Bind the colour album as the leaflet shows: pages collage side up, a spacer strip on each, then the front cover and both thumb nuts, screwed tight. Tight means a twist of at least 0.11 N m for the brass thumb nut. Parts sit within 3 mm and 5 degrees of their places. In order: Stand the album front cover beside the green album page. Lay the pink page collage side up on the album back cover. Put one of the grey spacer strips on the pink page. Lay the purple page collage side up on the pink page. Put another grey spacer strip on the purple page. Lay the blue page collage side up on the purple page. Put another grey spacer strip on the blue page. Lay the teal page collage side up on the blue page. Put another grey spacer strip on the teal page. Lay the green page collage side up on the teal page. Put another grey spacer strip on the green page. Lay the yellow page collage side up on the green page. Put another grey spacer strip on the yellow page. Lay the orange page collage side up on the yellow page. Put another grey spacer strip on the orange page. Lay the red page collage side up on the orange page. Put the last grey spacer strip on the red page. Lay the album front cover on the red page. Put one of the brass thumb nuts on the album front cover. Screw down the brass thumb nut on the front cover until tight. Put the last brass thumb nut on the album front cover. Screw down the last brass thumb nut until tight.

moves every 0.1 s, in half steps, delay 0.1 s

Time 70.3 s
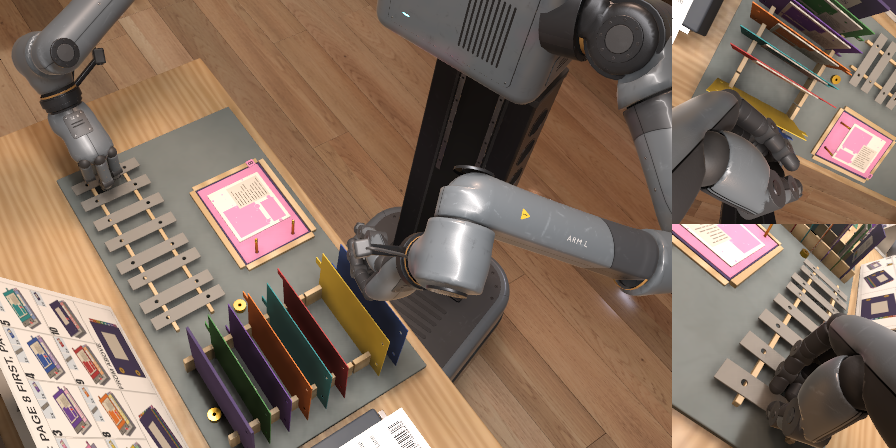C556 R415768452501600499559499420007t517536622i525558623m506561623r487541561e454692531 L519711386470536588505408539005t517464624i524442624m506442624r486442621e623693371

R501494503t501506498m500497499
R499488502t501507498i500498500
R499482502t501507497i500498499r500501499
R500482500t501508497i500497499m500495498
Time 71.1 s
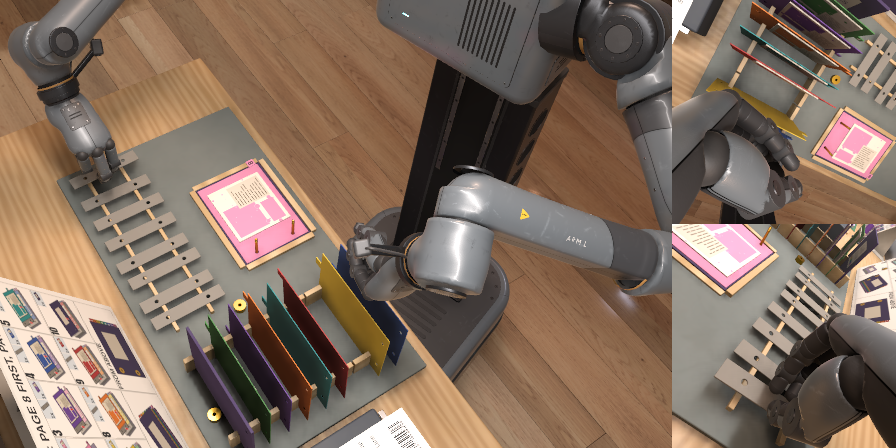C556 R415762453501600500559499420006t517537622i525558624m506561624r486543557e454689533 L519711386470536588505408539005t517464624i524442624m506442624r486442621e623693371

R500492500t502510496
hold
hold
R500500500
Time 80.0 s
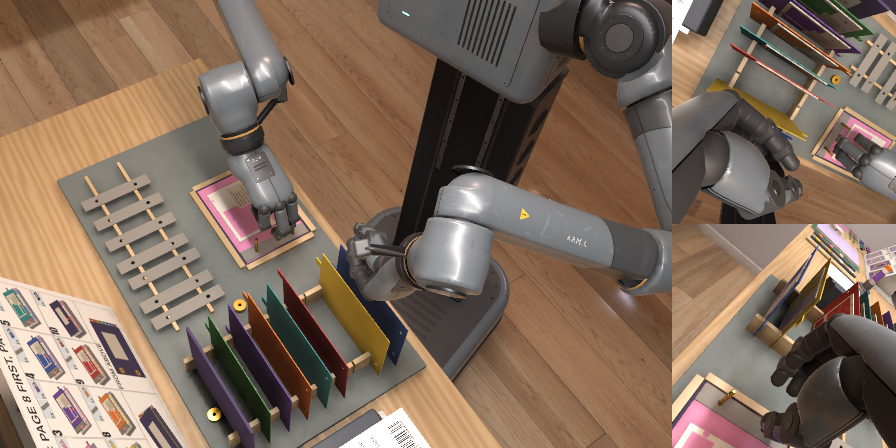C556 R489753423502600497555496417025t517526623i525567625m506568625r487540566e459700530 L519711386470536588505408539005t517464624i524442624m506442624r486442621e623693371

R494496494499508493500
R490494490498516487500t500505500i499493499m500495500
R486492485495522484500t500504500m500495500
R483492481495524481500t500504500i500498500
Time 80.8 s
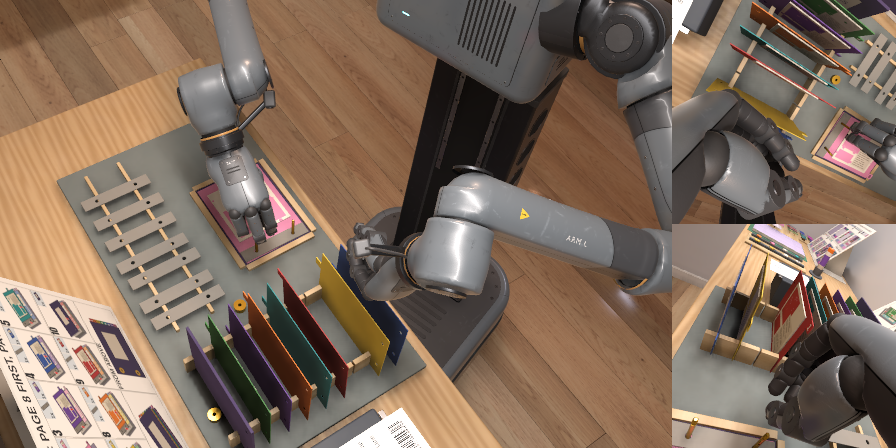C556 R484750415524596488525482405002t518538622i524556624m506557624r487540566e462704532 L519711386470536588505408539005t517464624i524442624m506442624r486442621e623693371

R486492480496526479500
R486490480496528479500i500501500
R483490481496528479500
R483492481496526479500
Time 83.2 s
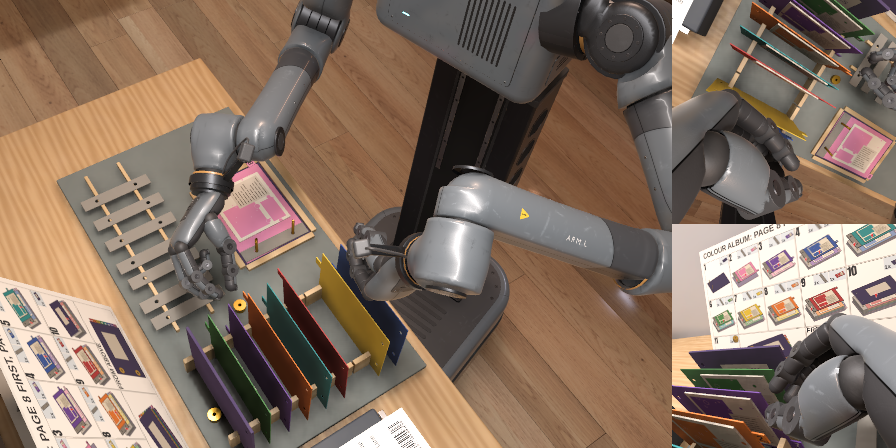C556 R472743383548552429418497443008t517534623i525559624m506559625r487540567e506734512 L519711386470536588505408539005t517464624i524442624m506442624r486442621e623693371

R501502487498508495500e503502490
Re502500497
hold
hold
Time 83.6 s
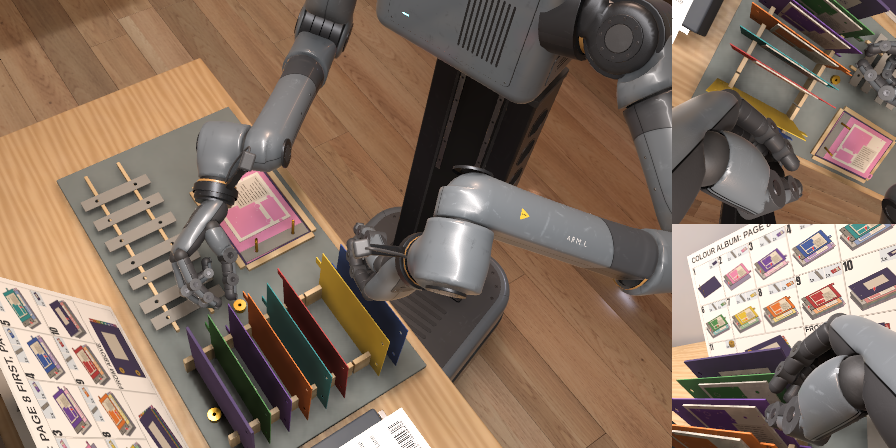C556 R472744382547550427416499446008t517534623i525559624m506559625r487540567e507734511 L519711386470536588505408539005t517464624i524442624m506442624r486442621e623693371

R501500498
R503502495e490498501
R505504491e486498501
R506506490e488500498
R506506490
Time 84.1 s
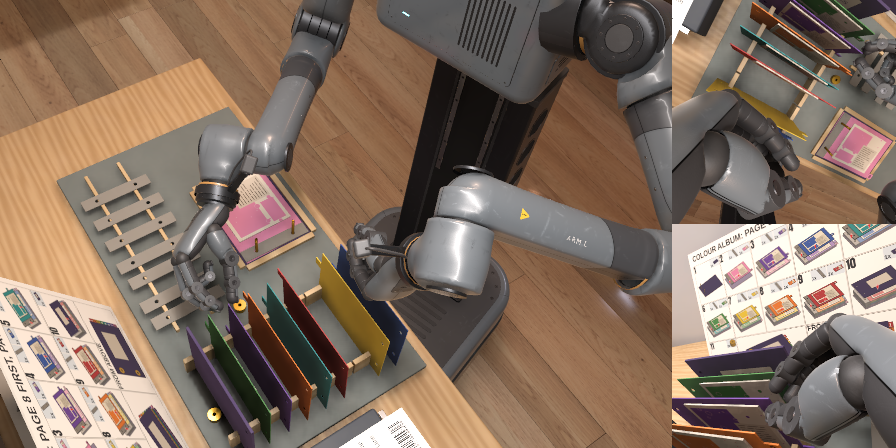C556 R473744380547550427416498446008t517534623i525559624m506559625r487540567e505734511 L519712386470536588505408539005t517464624i524442624m506442624r486442621e623693371

R507506488
R507506488
R507508488e493498496
R505506491e487496499
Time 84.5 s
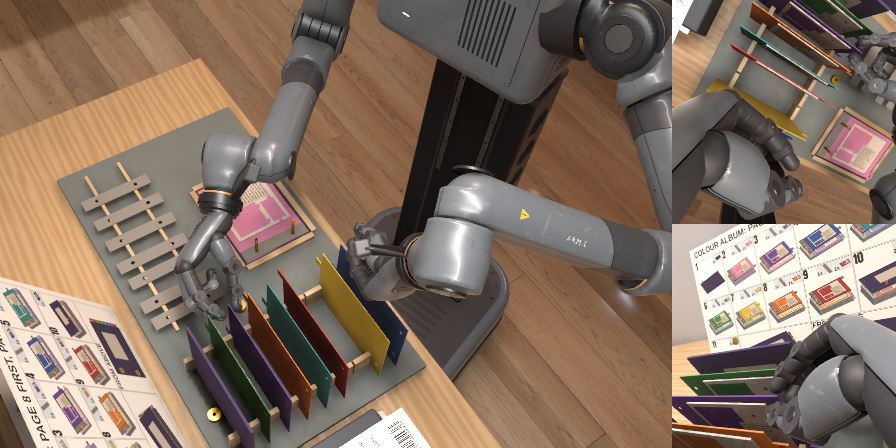C556 R474746378547550427416498446008t517534623i525559624m506559625r487540567e505735509 L519711386470536588505408539005t517464624i524442624m506442624r486442621e623693371

R503504495e487498502
hold
hold
Rm500501500
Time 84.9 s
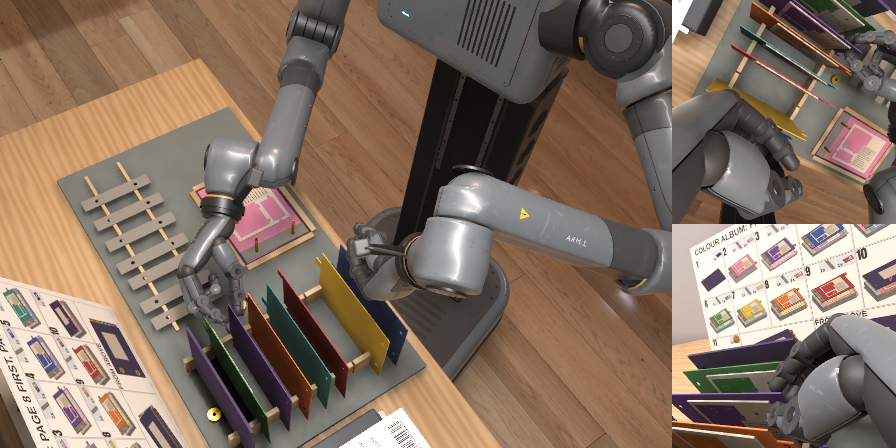C556 R475746377546550427416498446008t517534623i525559624m506558624r487540567e503734509 L519711386470536588505408539005t517464624i524442624m506442624r486442621e623693371

hold
Rt500502500i500498500m500498500
Rt500504500i500496500m500496500
Rt500504500i500495500m500496500
Rt500504500i500495500m500495500
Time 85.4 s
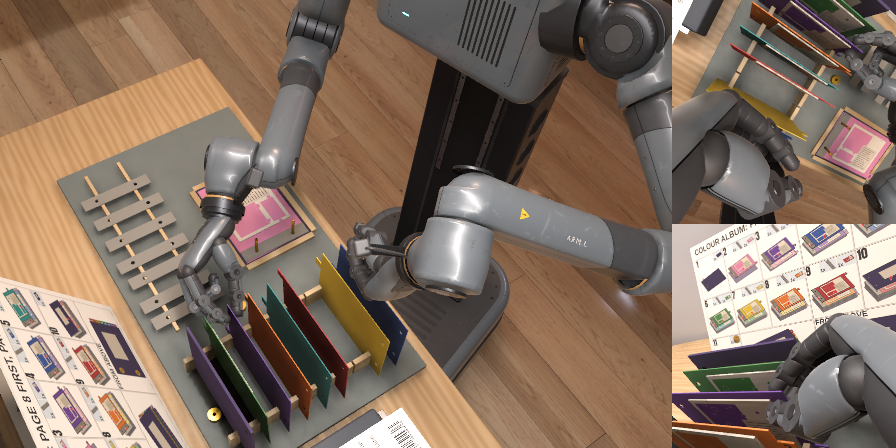C556 R475746377546550427416498446001t517538623i524556625m506555624r487540567e503734509 L519711386470536588505408539005t517464624i524442624m506442624r486442621e623693371

Rt500504500i500495500m500496500
Rt501505499i500498499m500498499
Rt502518493i499492496m500493495r500500498
Rt504529485i499487493m500487492r500500497
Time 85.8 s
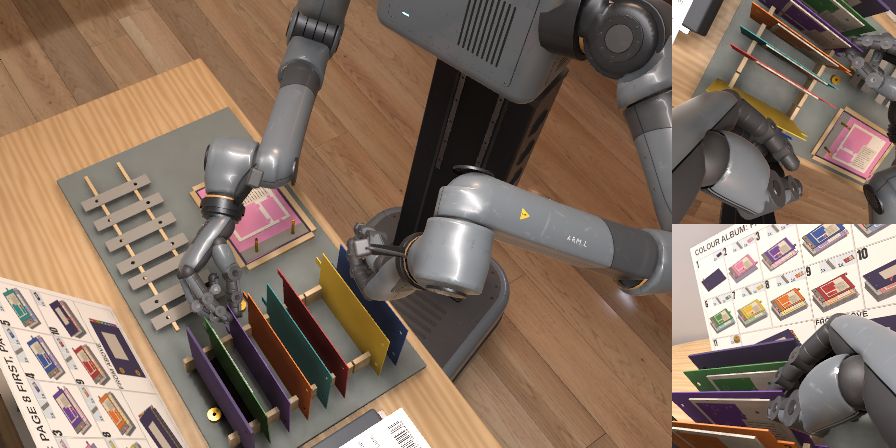C556 R475746377546550427416498446000t517539624i524553625m506553625r487540567e503734509 L519711386470536588505408539005t517464624i524442624m506442624r486442621e623693371

Rt505531483i499484492m500485491r500500497
Rt505530484i499483492r500500497
Rr500500497
Rm500485491r500500497
R500496500r500500497
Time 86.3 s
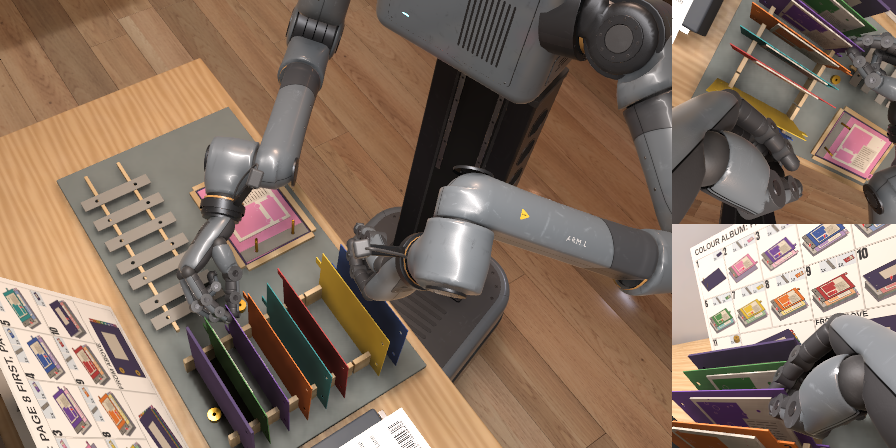C556 R475746377546550427416498446000t516541623i524553624m506553624r487540562e503734509 L519711386470536588505408539005t517464624i524442624m506442624r486442621e623693371

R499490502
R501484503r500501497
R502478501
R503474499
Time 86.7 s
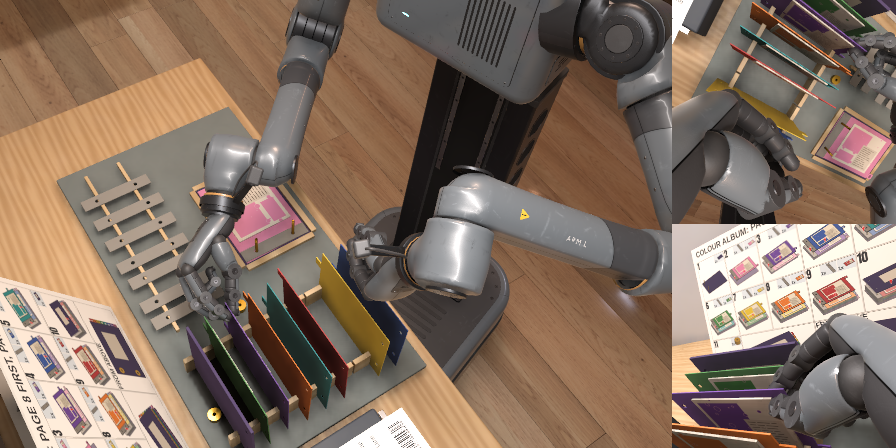C556 R475744377546550427416498446000t516541623i524553624m506553624r487541558e503734509 L519711386470536588505408539005t517464624i524442624m506442624r486442621e623693371

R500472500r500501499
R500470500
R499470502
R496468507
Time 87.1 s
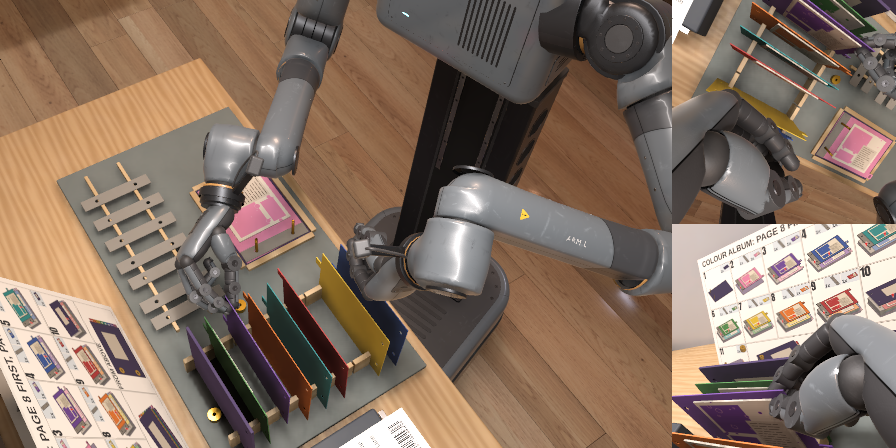C556 R475739377546550427416498446000t516541622i524553624m506553624r487542557e502734509 L519711386470536588505408539005t517464624i524442624m506442624r486442621e623693371

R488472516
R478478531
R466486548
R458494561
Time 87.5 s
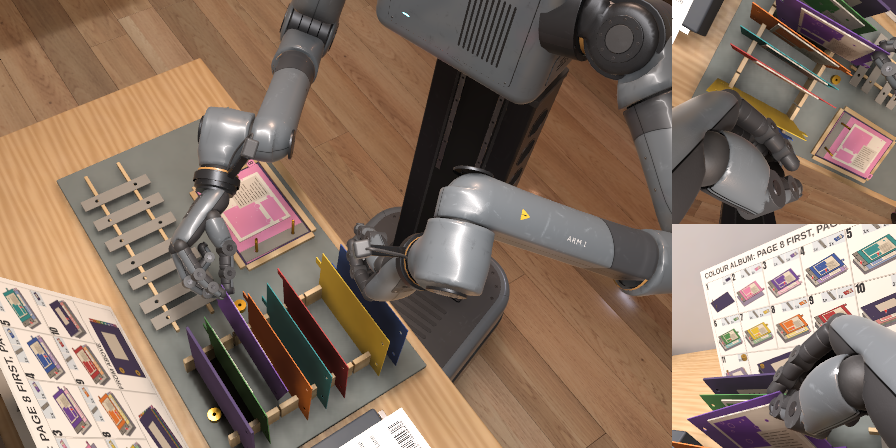C556 R473733380546550427416498446000t516541622i524553624m506553624r487542557e499733511 L519711386470536588505408539005t517464624i524442624m506442624r486442621e623693371

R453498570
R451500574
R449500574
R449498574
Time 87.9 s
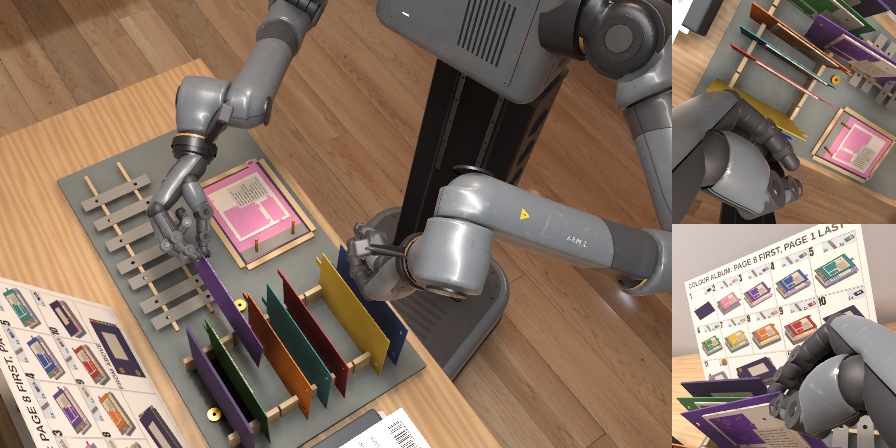C556 R463732395546550427416498446000t516541622i524553624m506553624r487542557e494729525 L519711386470536588505408539005t517464624i524442624m506442624r486442621e623693371

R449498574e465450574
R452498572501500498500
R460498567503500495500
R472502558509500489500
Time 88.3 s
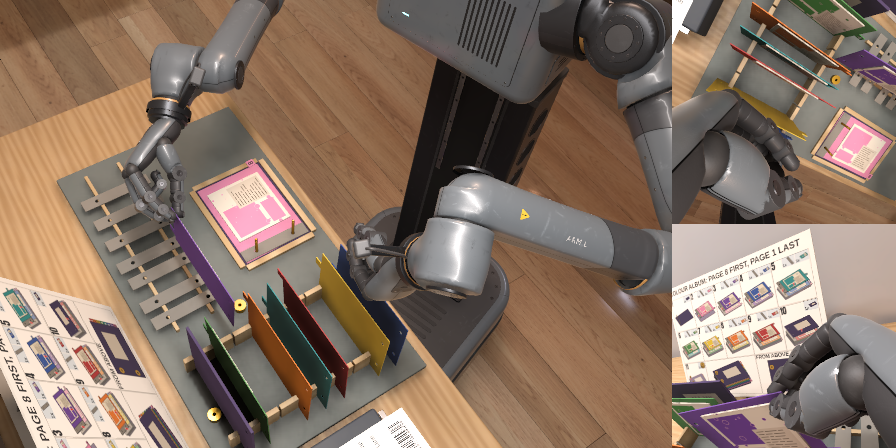C556 R451732413547549427416499446000t516541622i524553624m506553624r487542557e486716544 L519711386470536588505408539005t517464624i524442624m506442624r486442621e623693371

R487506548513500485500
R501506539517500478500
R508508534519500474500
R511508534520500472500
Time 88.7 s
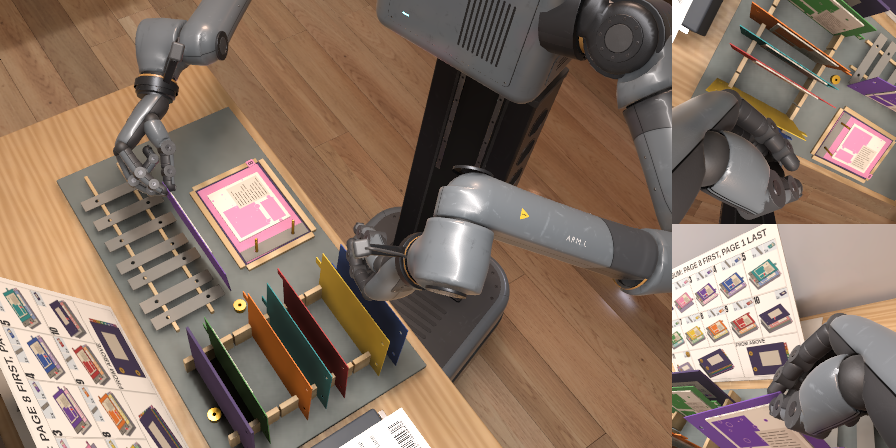C556 R449733422552550431417514447000t516541622i524553624m506553624r487542557e484710550 L519711386470536588505408539005t517464624i524442624m506442624r486442621e623693371

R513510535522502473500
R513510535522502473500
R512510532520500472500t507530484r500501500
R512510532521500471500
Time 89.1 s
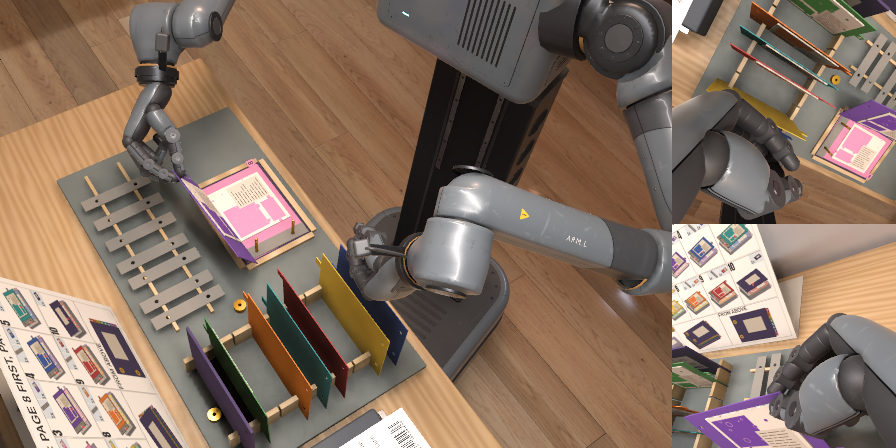C556 R451735430561549438421538452000t516541622i524553624m506553624r487542557e482705553 L519711386470536588505408539005t517464624i524442624m506442624r486442621e623693371

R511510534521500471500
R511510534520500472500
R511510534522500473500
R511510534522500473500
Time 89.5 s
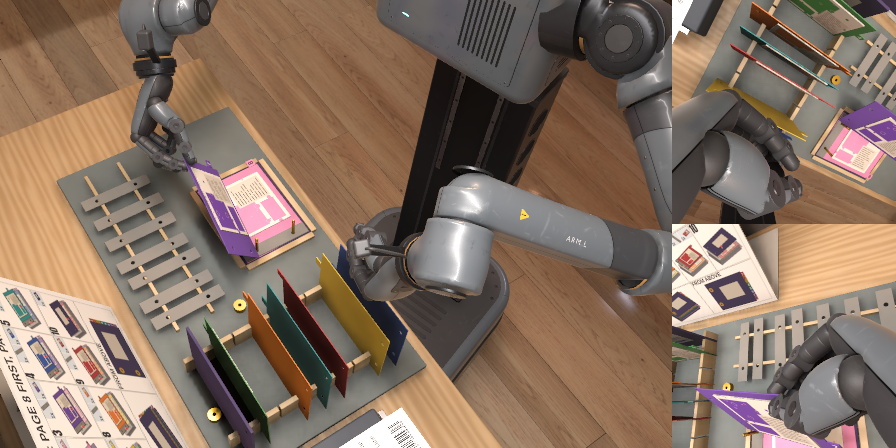C556 R454737437571543444432561460000t516541623i524553624m506553624r486543557e479700555 L519711386470536588505408539005t517464624i524442624m506442624r486442621e623693371

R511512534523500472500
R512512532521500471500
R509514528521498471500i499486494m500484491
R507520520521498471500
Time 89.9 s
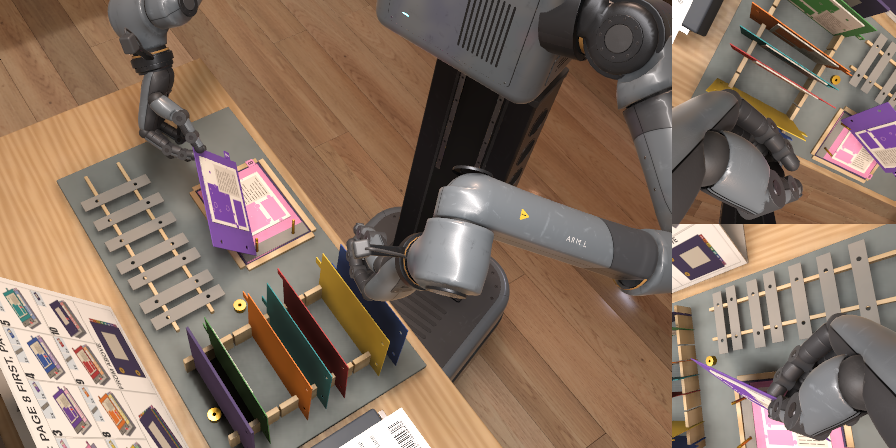C556 R456739444578536449445579472000t516539623i524551623m506554624r486543557e477697556 L519712386470536588505408539005t517464624i524442624m506442624r486442621e623693371

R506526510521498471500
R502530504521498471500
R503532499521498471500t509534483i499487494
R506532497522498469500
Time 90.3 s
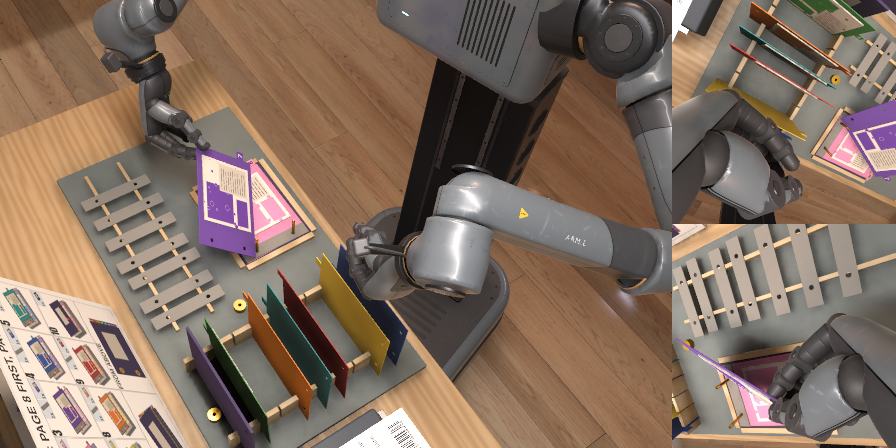C556 R457745448585526453465593488000t514538623i524551623m506553624r486543557e471697551 L519711386470536588505408540005t517464624i524442624m506442624r486442621e623693371

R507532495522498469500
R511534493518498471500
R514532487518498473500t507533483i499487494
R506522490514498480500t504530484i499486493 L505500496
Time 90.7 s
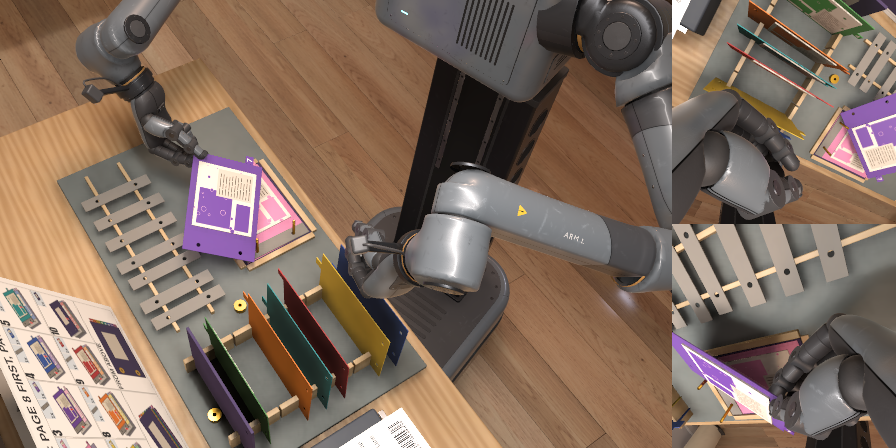C556 R457752448589514456485599502000t516541622i524550623m506551623r486543557e467701543 L519711387470536588505408540005t517464624i524442624m506442624r486442621e623693371

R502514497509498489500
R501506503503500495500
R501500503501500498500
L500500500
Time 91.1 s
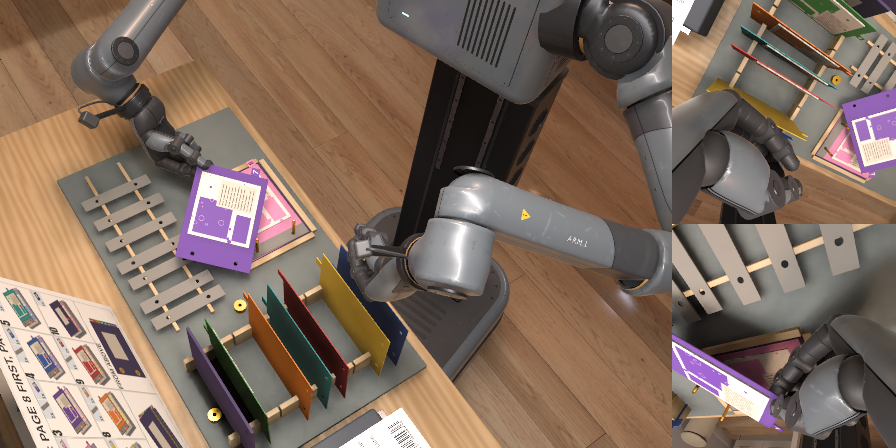C556 R457754447590510457493599508000t515542622i524549623m506551623r486543557e466702540 L519711386470536588505408539005t517464624i524442624m506442624r486442621e623693371

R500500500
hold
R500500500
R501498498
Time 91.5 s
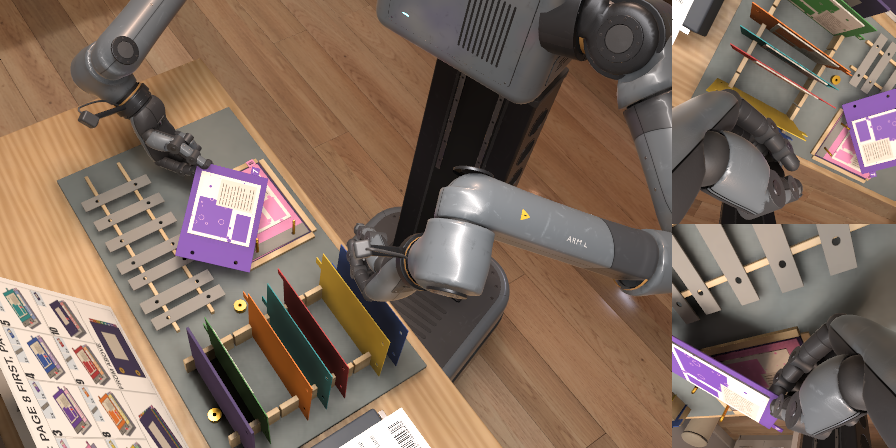C556 R457754447590510457493599509000t515542622i524549623m506551623r486543557e466702540 L519712386470536588505408539005t517464624i524442624m506442624r486442621e623693371

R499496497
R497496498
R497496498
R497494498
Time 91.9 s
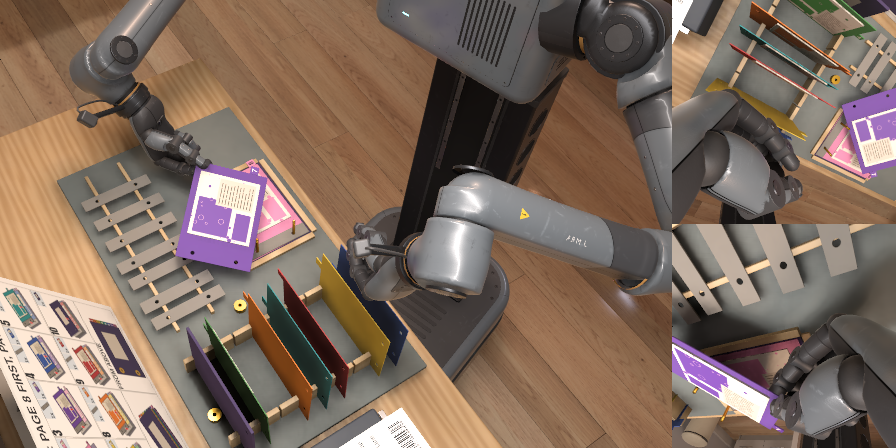C556 R457754447590510457493599509000t515542622i524549623m506550623r486543557e465702540 L519711386470536588505408539005t517464624i524442624m506442624r486442621e623693371

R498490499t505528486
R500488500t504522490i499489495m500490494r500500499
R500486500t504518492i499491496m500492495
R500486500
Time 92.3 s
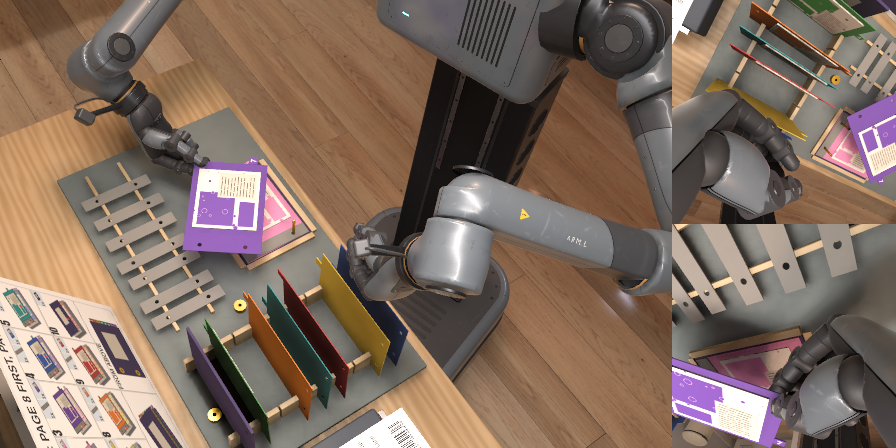C556 R456752446590510457493599508000t515542622i524550623m506550623r486543556e465701540 L519711386470536588505408539005t517464624i524442624m506442624r486442621e623693371

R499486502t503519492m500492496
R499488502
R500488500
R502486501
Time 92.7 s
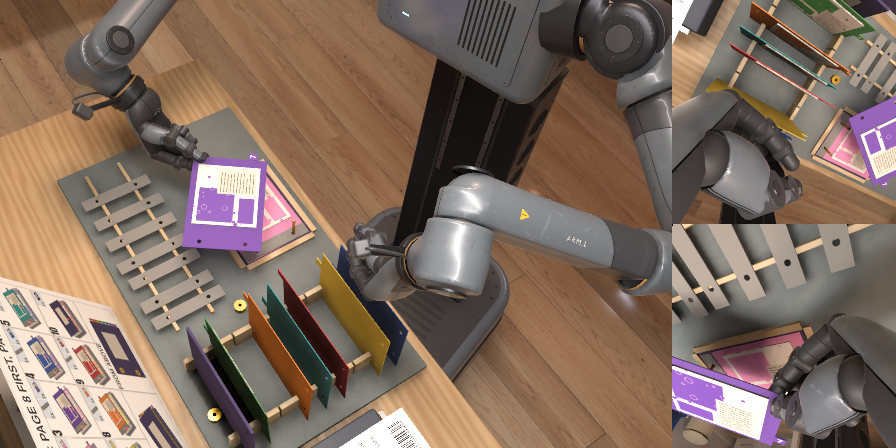C556 R456749447590510457493599508000t515542622i524550623m506551623r486543556e465700541 L519711386470536588505408539005t517464624i524442624m506442624r486442621e623693371

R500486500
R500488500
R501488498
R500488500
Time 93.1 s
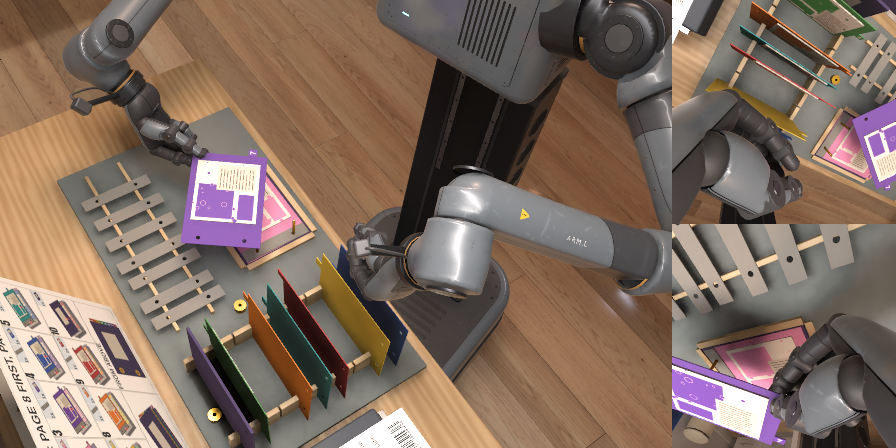C556 R456746447590510457493599509000t515542622i524550623m506551623r486543556e464699541 L519711386470536588505408539005t517464624i524442624m506442624r486442621e623693371

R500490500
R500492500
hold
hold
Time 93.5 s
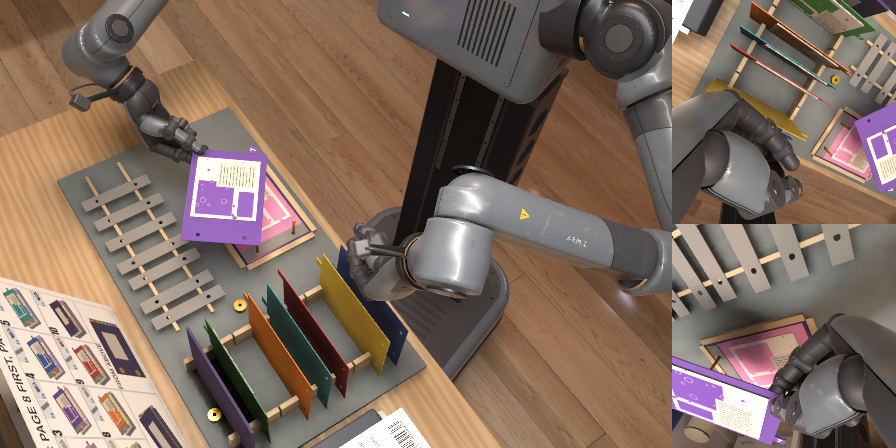C556 R456744446590510457493599508000t515542622i524550623m506551623r486543556e464698542 L519711386470536588505408539005t517464624i524442624m506442624r486442621e623693371

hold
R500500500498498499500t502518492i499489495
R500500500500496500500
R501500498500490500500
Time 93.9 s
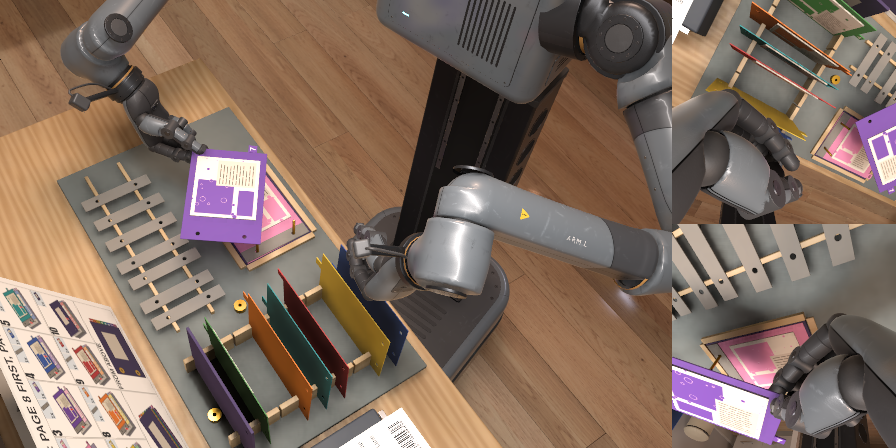C556 R456744446590510458493599508000t515542622i524550623m506551623r486543556e464698541 L519711386470536588505408539005t517464624i524442624m506442624r486442621e623693371

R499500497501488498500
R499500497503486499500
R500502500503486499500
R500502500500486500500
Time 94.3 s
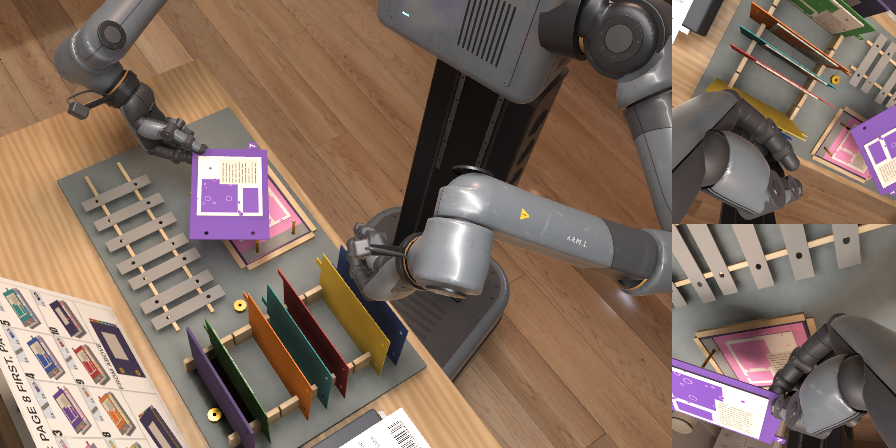C556 R456744446594510467493599509000t515542622i524550623m506551623r486543556e462699538 L519711386470536588505408539005t517464624i524442624m506442624r486442621e623693371

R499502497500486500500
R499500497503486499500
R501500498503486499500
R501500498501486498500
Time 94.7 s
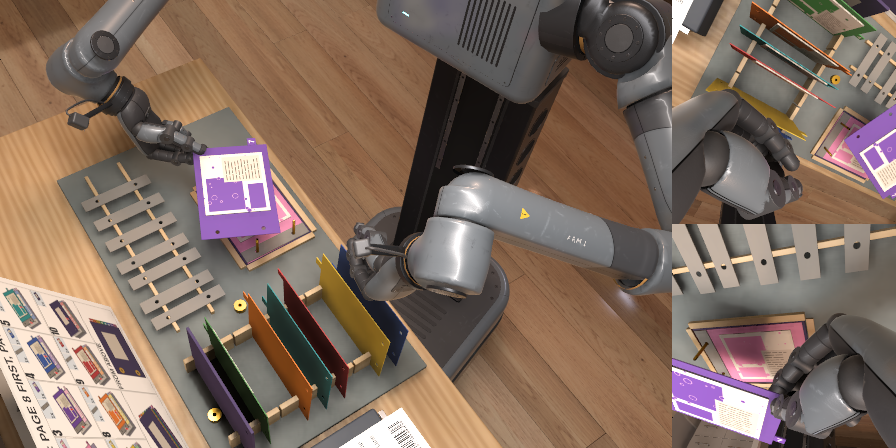C556 R456744446597509478493599509000t515542622i524550623m506551623r486543556e459699532 L519711386470536588505408539005t517464624i524442624m506442624r486442621e623693371

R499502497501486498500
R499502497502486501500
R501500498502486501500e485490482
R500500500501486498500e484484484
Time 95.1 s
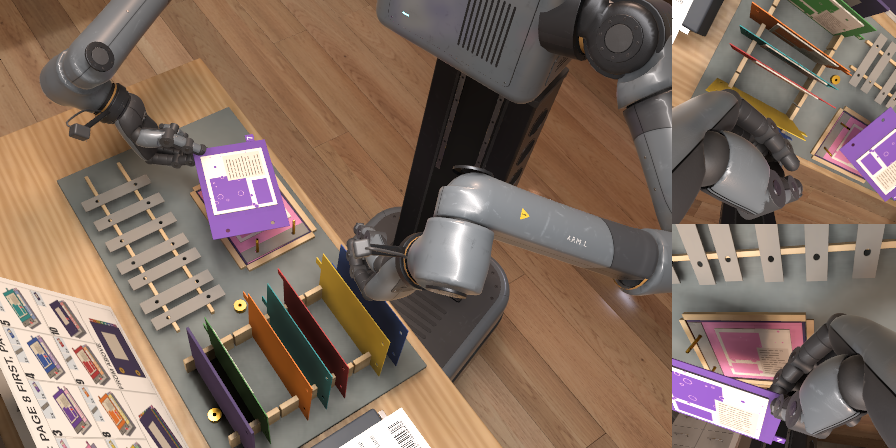C556 R456745446599509487492599509000t515542622i524550623m506551623r486543556e458700529 L519711386470536588505408539005t517464624i524442624m506442624r486442621e623693371

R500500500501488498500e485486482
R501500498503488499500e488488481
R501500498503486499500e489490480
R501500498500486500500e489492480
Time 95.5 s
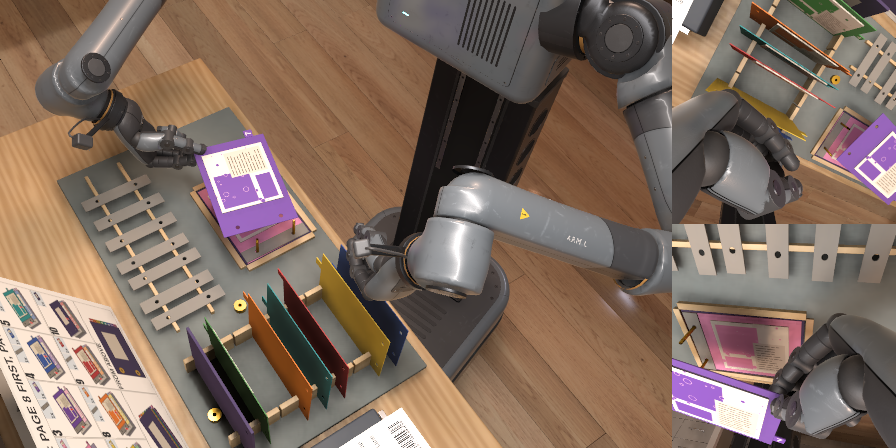C556 R456745446600508498492599510000t515542622i524550623m506551623r486543556e454696523 L519711386470536588505408539005t517464624i524442624m506442624r486442621e623693371

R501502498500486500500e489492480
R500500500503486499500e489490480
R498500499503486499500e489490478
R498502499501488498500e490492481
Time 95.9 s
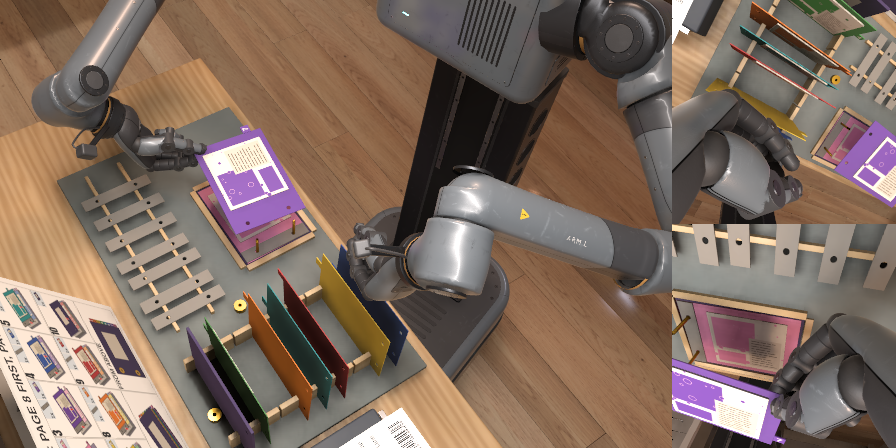C556 R456745447599508509491599510000t515542622i524550623m506551623r486543556e451694519 L519711386470536588505408539005t517464624i524442624m506442624r486442621e623693371

R501504498500488500500e492492482
R500508500502492501500e494492487
R500514500e494494490
R500518500e497496494
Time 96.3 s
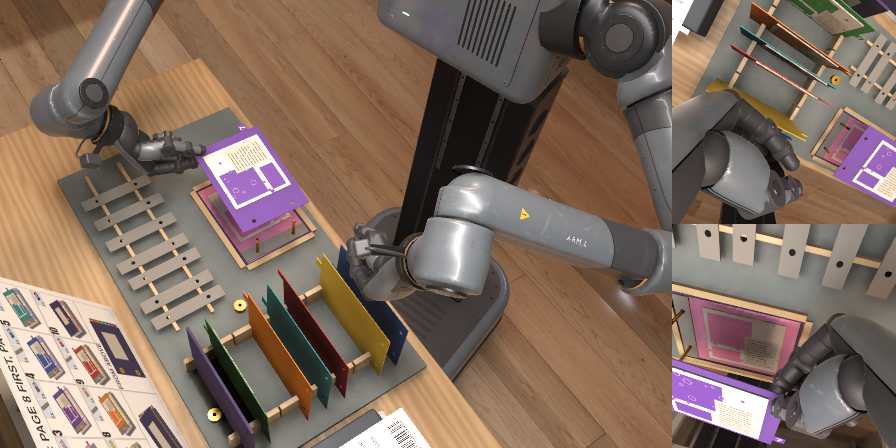C556 R456747447599507515491599511000t515542622i524550623m506551623r486543556e450693516 L519712386470536588505408539005t517464624i524442624m506442624r486442621e623693371

R500516500e497496494
R502516501e498500495
R501518503
R502518501
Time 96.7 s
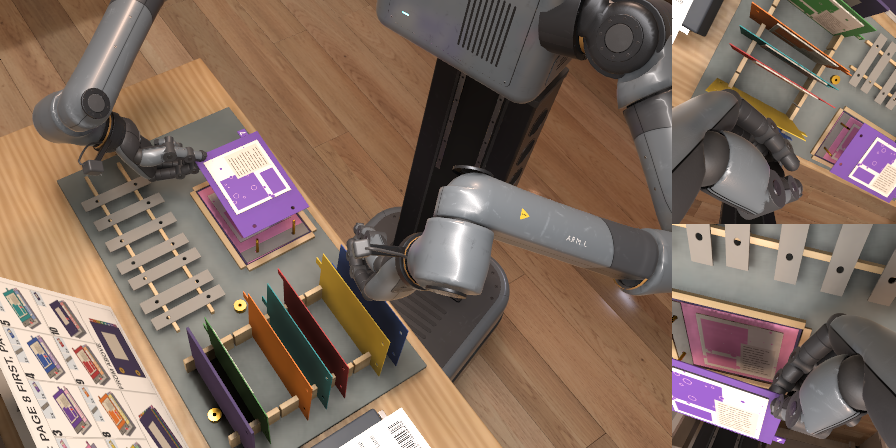C556 R456750447599507515491599511000t515542622i524550623m506551623r486543556e449692515 L519711386470536588505408539005t517464624i524442624m506442624r486442621e623693371

R502518501t502517493i499488494
R500514500
R500508500
R503504499
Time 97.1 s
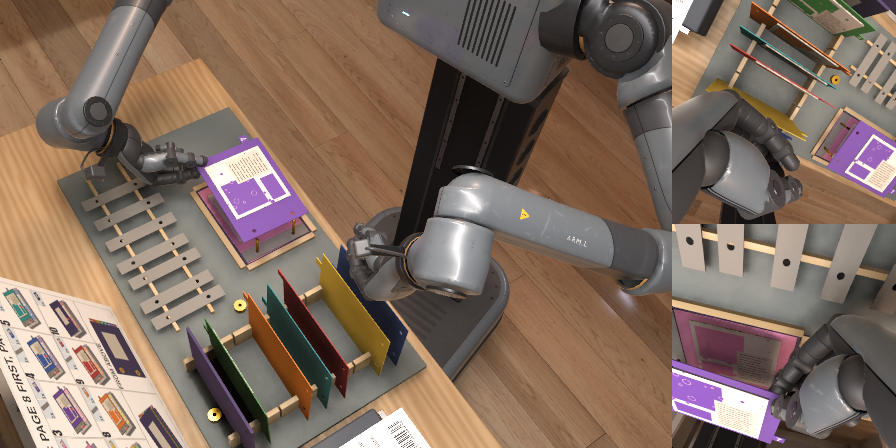C556 R456754447599507515491599511000t515542622i524549623m506551623r486543556e450694514 L519711386470536588505408539005t517464624i524442624m506442624r486442621e623693371

hold
R500500500
hold
hold
R500502500500498500500
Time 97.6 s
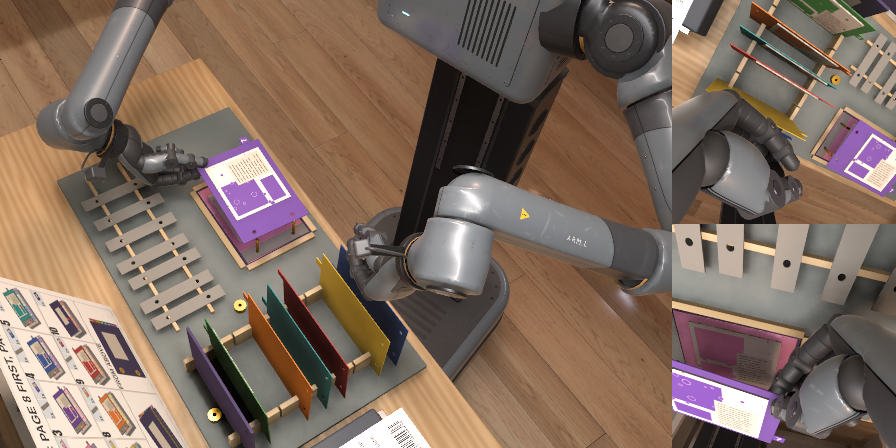C556 R457754447599507515491599511000t515542622i524549623m506551623r486543556e450694514 L519711386470536588505408539005t517464624i524442624m506442624r486442621e623693371

R500506500503498499500
R500510500504498500500
R499512497506498501500
R498512499506498501500
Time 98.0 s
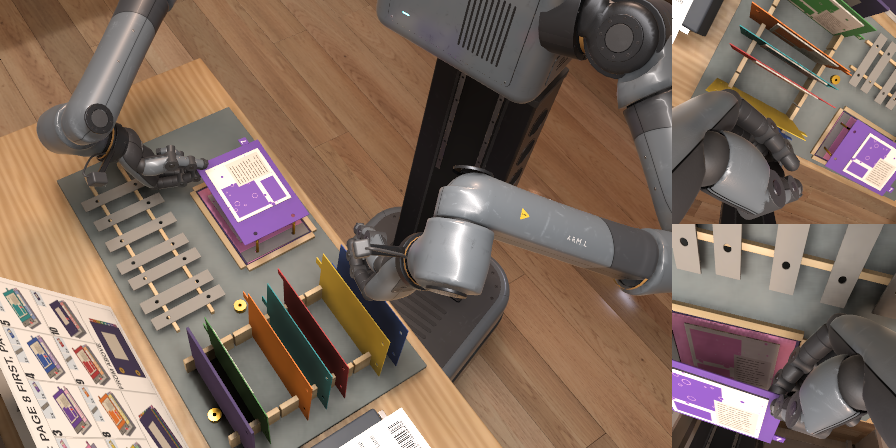C556 R456756447598507516491599513000t515542622i524549623m506551623r486543556e450695512 L519711386470536588505408539005t517464624i524442624m506442624r486442621e623693371

R500510500504498500500e496496486
Re495494493
hold
hold
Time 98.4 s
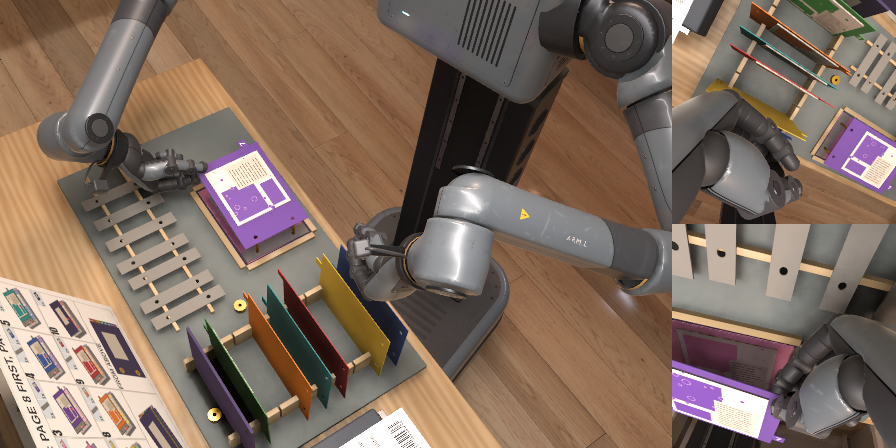C556 R456757447598507518490598516000t515542622i524549623m506551623r486543556e450695510 L519711386470536588505408539005t517464624i524442624m506442624r486442621e623693371

R500500500
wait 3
R501502498
R503504499
R503502499
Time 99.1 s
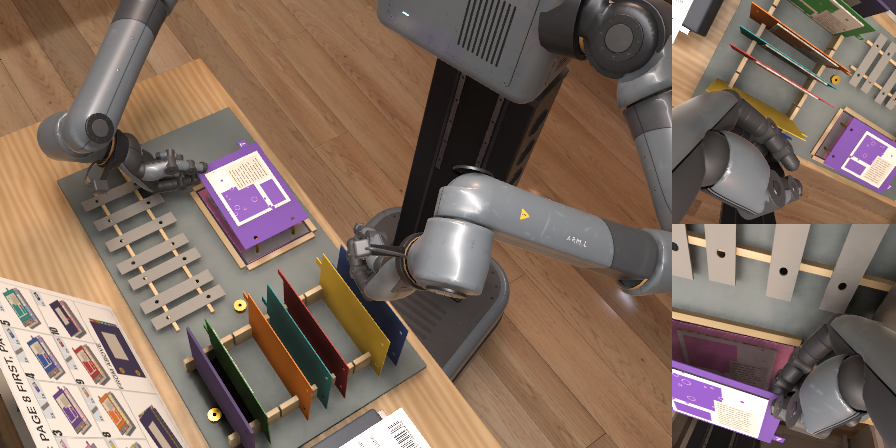C556 R456758446598507517490598516000t515542622i524549623m506551623r486543556e450695510 L519711386470536588505408539005t517464624i524442624m506442624r486442621e623693371

hold
hold
R502500501
hold
hold
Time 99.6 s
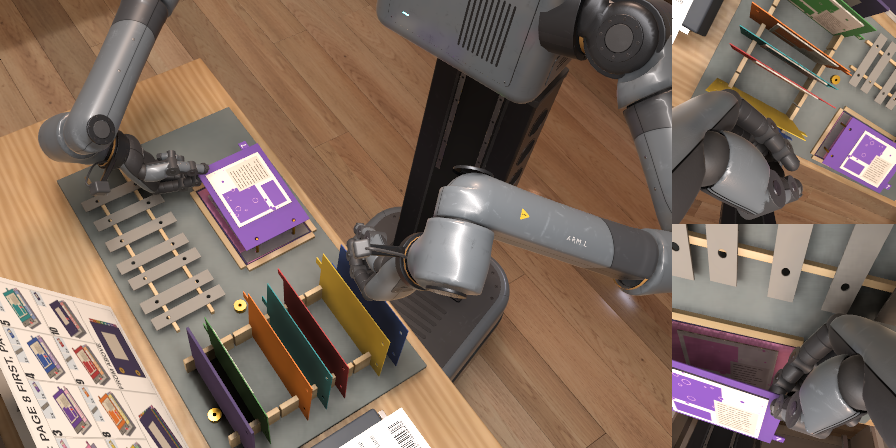C556 R457758446598507518490598516000t515542622i524549623m506551623r486543556e450695510 L519711386470536588505408539005t517464624i524442624m506442624r486442621e623693371

R499502502
hold
R502500501
hold
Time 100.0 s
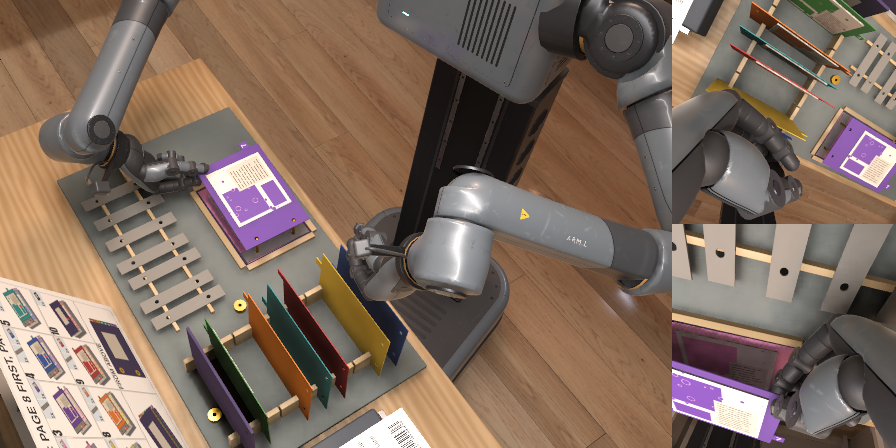C556 R457758447598507517490598516000t515542622i524549623m506551623r486543556e450695510 L519711386470536588505408539005t517464624i524442624m506442624r486442621e623693371

hold
R500500500
R499502497
R499504497
R500504500
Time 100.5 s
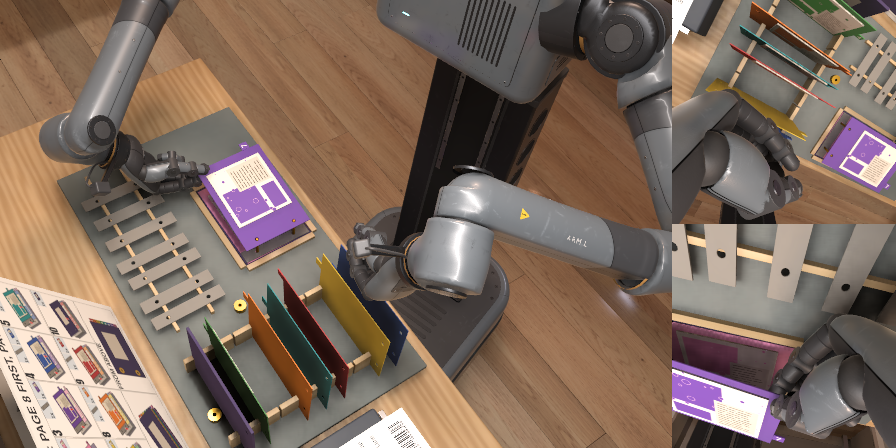C556 R457759446598507517490598516000t515542622i524549623m506551623r486543556e450695509 L519711386470536588505408539005t517464624i524442624m506442624r486442621e623693371

R502504501
R502506501
R500506500
hold
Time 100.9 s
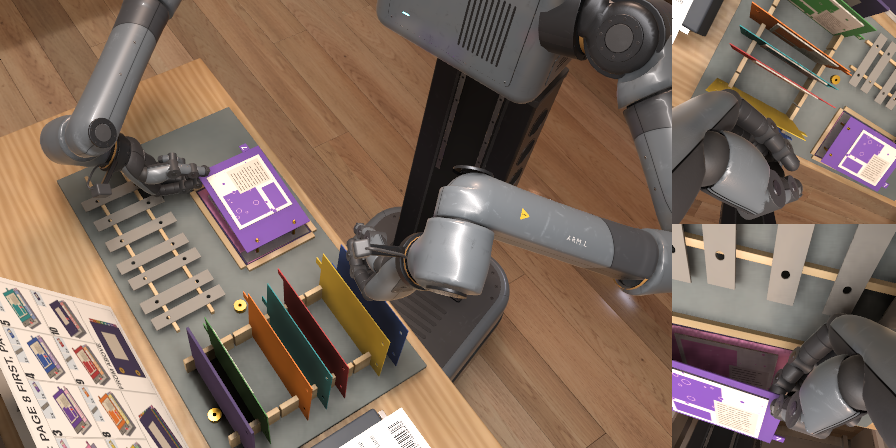C556 R457760446598507517490598516000t515542622i524549623m506551623r486543556e450696509 L519711386470536588505408539005t517464624i524442624m506442624r486442621e623693371

hold
hold
R500500500502500501500
hold
R500502500503500502500
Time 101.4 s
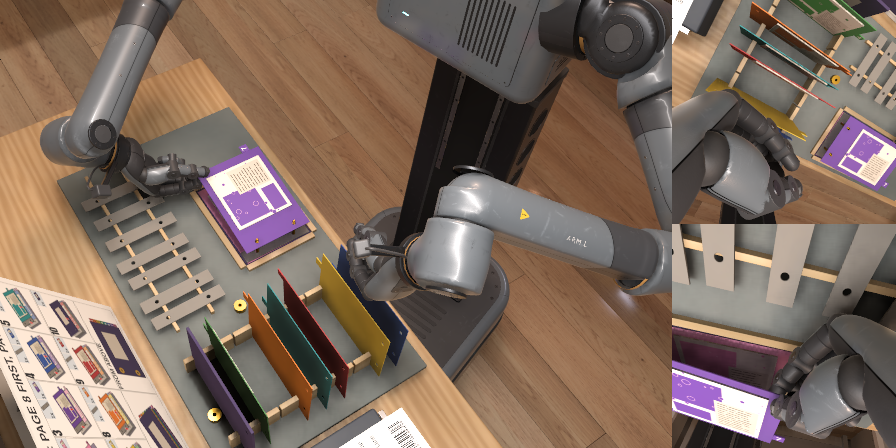C556 R457760446598507518490598516000t515542622i524549623m506551623r486543556e450696509 L519711386470536588505408539005t517464624i524442624m506442624r486442621e623693371

R502502501503500502500
R502502501503500502500
R500500500505500503500
R500500500
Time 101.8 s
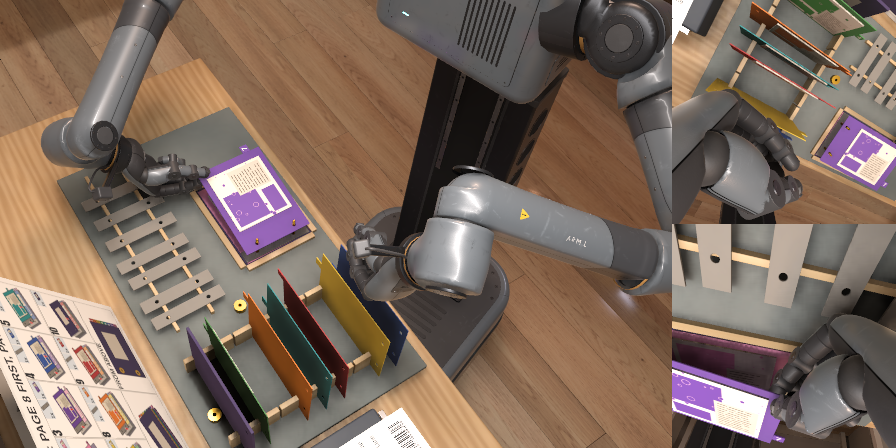C556 R457761446598508518489598518000t515542622i524549623m506551623r486543556e450696509 L519711386470536588505408539005t517464624i524442624m506442624r486442621e623693371

R500502500503500502500
R500502500505500503500
R500500500505500503500
hold
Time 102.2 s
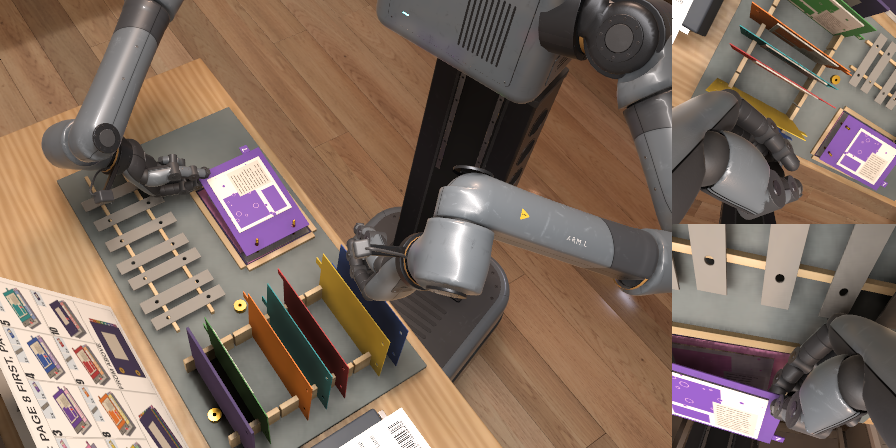C556 R457761446598510518486596522000t515542622i524549623m506551623r486543556e450696508 L519711386470536588505408539005t517464624i524442624m506442624r486442621e623693371

R500500500502500501500
hold
hold
Rt501513495i499491495m500494497
